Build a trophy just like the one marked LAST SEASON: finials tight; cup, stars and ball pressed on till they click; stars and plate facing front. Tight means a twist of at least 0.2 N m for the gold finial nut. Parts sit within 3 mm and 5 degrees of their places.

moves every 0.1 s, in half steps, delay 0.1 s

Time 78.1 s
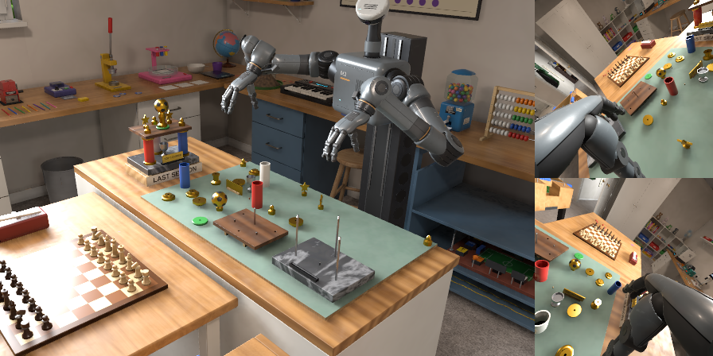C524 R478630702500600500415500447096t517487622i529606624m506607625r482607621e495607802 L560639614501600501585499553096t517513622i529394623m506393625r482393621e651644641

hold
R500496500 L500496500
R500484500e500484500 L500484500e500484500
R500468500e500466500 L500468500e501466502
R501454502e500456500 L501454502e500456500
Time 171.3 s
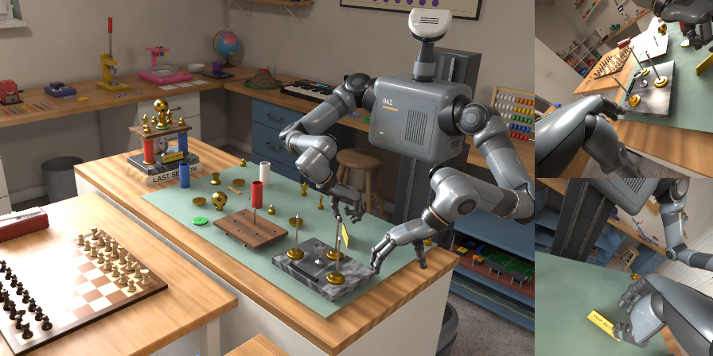C524 R563678579509600501599491507024t516526623i525567625m506567624r487540567e525644661 L583670506500600501600500496096t517513622i529394623m506393625r482393621e677649549

R501456502e497454499 L501454502e500458500
R501456502e500458500 L501454502e500460500
R500462500e502460499 L500462500e501460502
R500474500e503470501 L498476501e501470502
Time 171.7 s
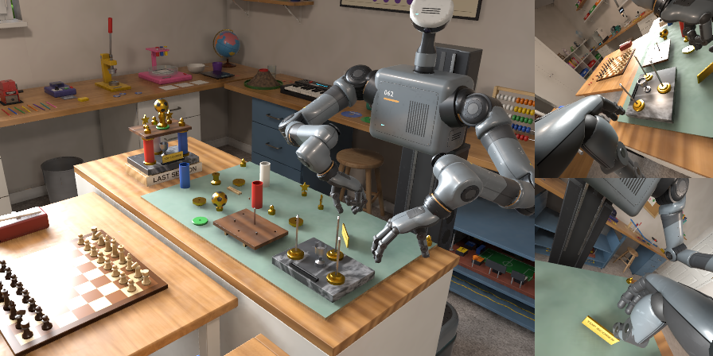C524 R563668579509600501599491507024t516526623i525567625m506567624r487540567e525632661 L583660506500600501600500496096t517513622i529394623m506393625r482393621e677638549

hold
L500500500
hold
hold
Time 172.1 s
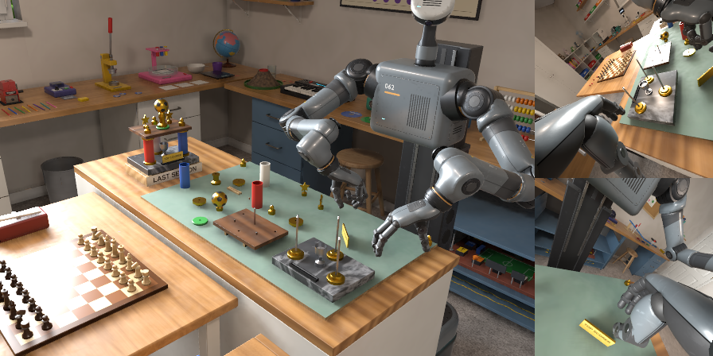C524 R563666579509600501599491507024t516526623i525567625m506567624r487540567e525631661 L583658507500600501600500496096t517513622i529394623m506393625r482393621e677637550

hold
hold
Lr500505501
Lr502527499
Lr505559478
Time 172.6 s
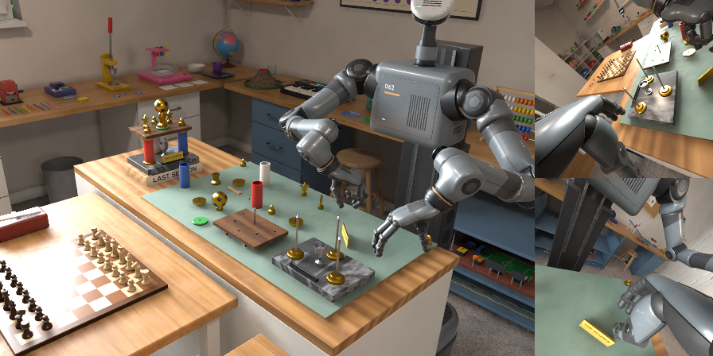C524 R563666579509600501599491507024t516526623i525567625m506567624r487540567e525631661 L583658506500600501600500496096t517513622i529394623m506393625r482397622e677637549

Lr504558453
Lr502533450
hold
Lr500500490
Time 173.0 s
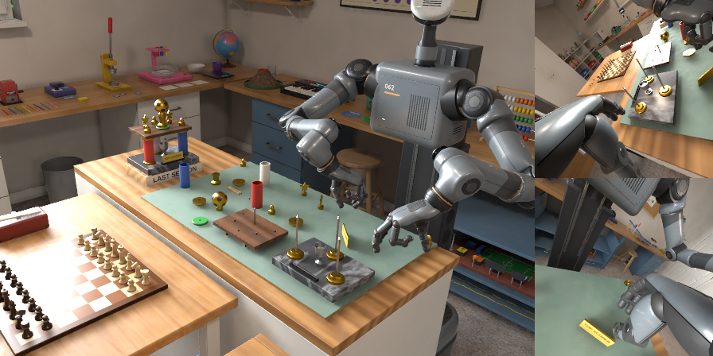C524 R563666579509600501599491507024t516526623i525567625m506567624r487540567e525631661 L583658506500600501600500496096t517513622i529394623m506393625r487460573e677637549

Lr500500497
R497500499 L499498503t500496501i500504501m500504500
R490500499501504502500 L496498512t500490502i499509501m500510500
R480502499501510502500 L493496529498500501500t500490501i499512501m500512500
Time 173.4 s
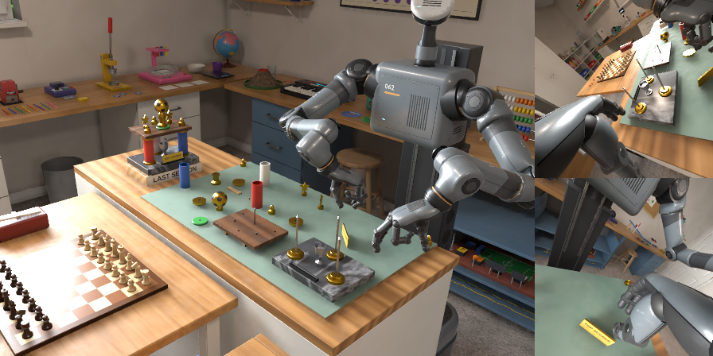C524 R562666579509600501599491506024t516526623i525567625m506567624r487540567e525631661 L583658507500600501600500496096t517510623i529397624m506396625r487460567e677637549

R465502494500518500500 L485494550499500503500t500488501i499512500m500512500
R452502493498526501500 L480492571t500488500i499511500m500512500
R440504492499532503500 L475490586t500489500i499511500m500512500
R434504491499534503500 L474490594499498503500t500488500i499511500m500512500
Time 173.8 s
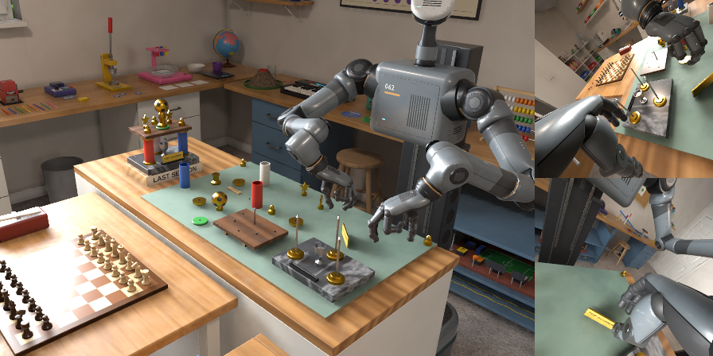C524 R554666578508600500599492490024t516526623i525567625m506567624r487540567e524631664 L580657519499600501600501496066t517495624i527413625m506412625r487460567e678639552

R431504490499534503500 L475490596t500489500i499511500m500512500
R431504490499534503500 L475492596501500502500t500490500i499512500m500512500
R432504488501536504500 L474496594501500502500t500491500i499512500m500512500
R433504489502536503500 L473506593499500503500t500491500i499506500m500505500
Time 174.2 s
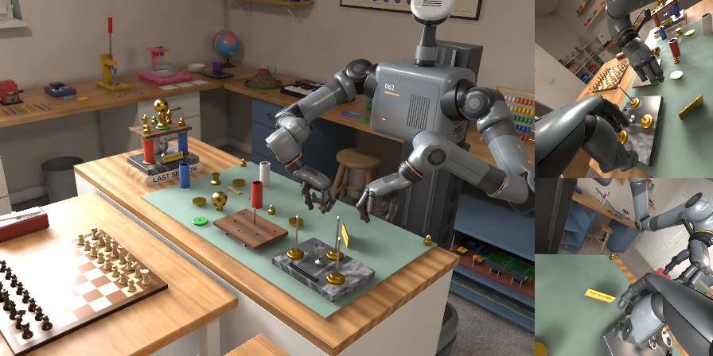C524 R538667575505600498593494464024t516526623i525567625m506567624r487540567e522630669 L574655540497600500600503497038t517482624i526428625m506427625r487460567e679642555

R431504490501534502500 L475522586499500503500t500492500i500504500m500505500
R431504490499534503500 L478540579t500494499i500506499m500505499r500500499
R433504489501536504500 L481558573501498502500t500499500i500502500m500501500
R433504489502536503500 L481568565t500496499i500502499m500502499
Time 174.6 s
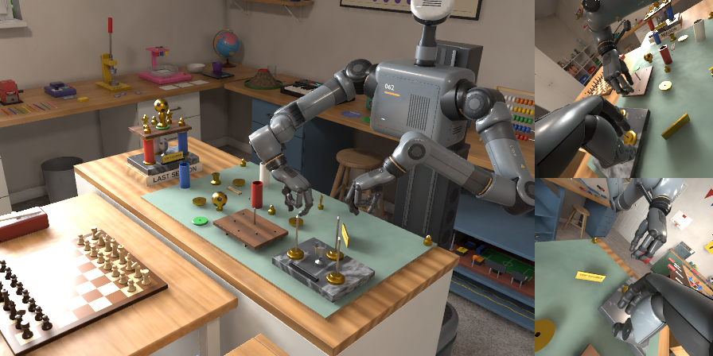C524 R521668573503600498578497438024t516526623i525567625m506567624r487540567e520629672 L568663561496600500600504499022t517473623i525436624m506435624r487460566e677649560

R432504488501534502500 L482570560499500503500t500499500i500498500m500499500
R432504488499534503500 L485566553
R435504488501534504500 L489554541501500502500
R441502491502530503500 L494538528
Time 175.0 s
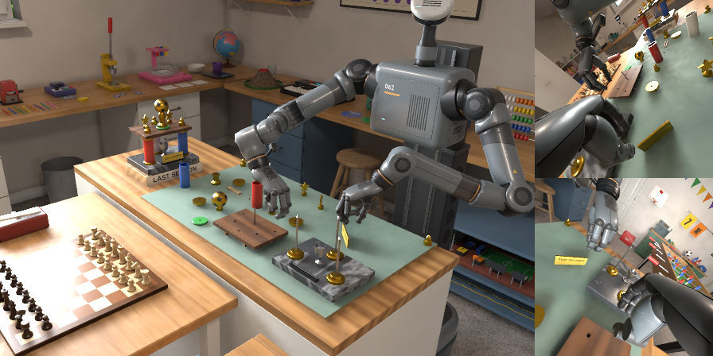C524 R508669570502600499562498421024t516526623i525567625m506567624r487540567e520628671 L565676572495600500600505499022t517472623i525434624m506434624r487460566e677653566

R454502492501524502500 L497522514
R470502494499518503500
R483502497 L500502500
R493500500500504500500 L500500500
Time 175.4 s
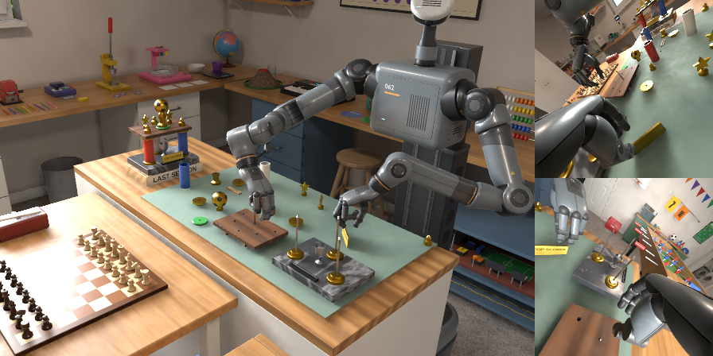C524 R499670569500600500548500412024t516526623i525567625m506567624r487540567e519626670 L564680574495600500600505499022t517472623i525434624m506434624r487460566e677655569

hold
hold
hold
L499508498t500497500i500504500m500504500
L497518499t500495499i500502500m500502500
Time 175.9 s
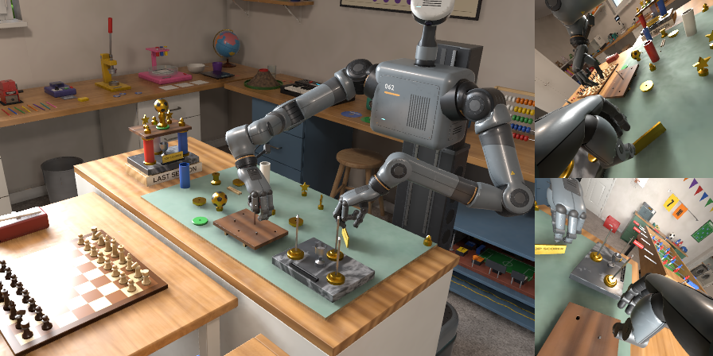C524 R498670569501600500547500412024t516526623i525567625m506567624r487540567e519626670 L564680574495600500600505499022t517472623i525434624m506434624r487460566e677655569

L496530501t500499500e500510514
L494538499t500496499i500502499m500502499
L496536498t501488497i499507498m500506498r500499498
L499528498t500498501i500503501m500504501r500500501
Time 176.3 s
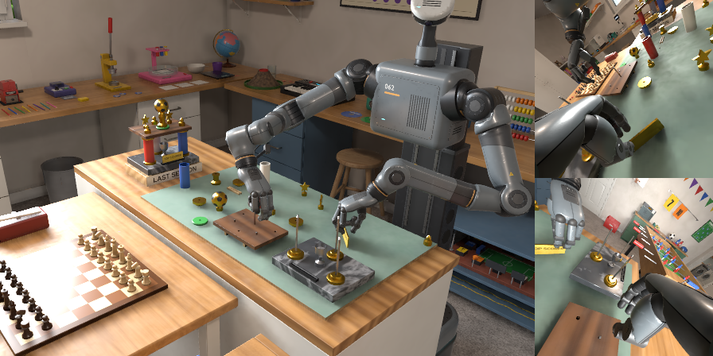C524 R498670569501600500547500412024t516526623i525567625m506567624r487540567e519626670 L563686574495600500600505499016t517469623i525437624m506436624r487460566e677657571

L500516500t500500501i500501501r500500501
L500506500t499502502i500502501m500503501
L500502500t500498501i500505500m500505500
Lt500496500i500505500m500505500
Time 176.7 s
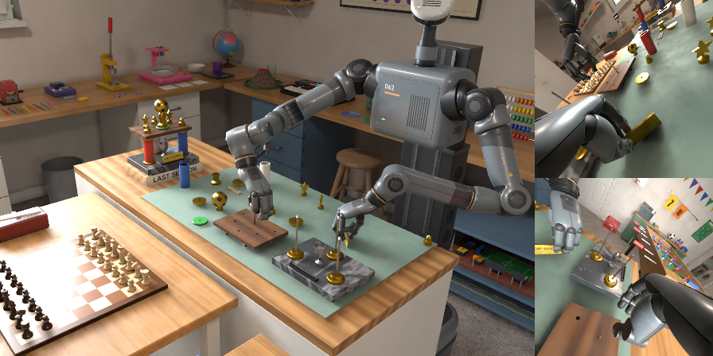C524 R498670569501600500547500412024t516526623i525567625m506567624r487540567e519626670 L563690574495600500600505499008t517465623i525440625m506441625r487460567e677657572

Lt500495500i499506500m500505500
Lt500497499i500503499m500501499
Lt501488496i500505498m500505497r500500498
Lt503478491i499509496m500509495r500500497
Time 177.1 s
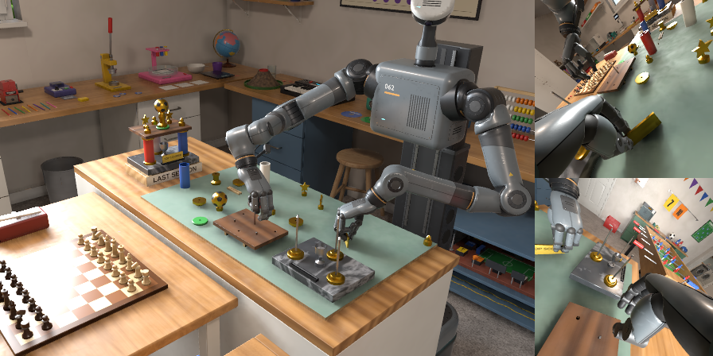C524 R498670569501600500547500412024t516526623i525567625m506567624r487540567e519626670 L563690574495600500600505499001t517463624i524445625m506446625r487460567e677657572

Lt503474489i499512495m500511494r500500497
L500496500t503476489i499512494m500511494r500500497
L500490500t503476489i499513494m500512494r500500497
L498476497500498500500r500500497
